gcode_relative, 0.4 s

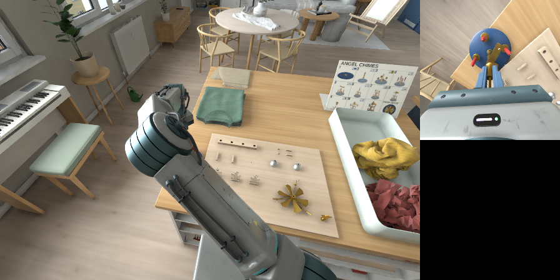R 529 383 177, 0 1 -100, 72 -69 -1, 11. Base. Head 10 48. Camera 1 165 783, 66 11 -74, 17 -99 0

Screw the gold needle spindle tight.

G91 G1 X0.0 Y0.0 Z0.0 A0.0 B-0.1 C-0.8 S26.3
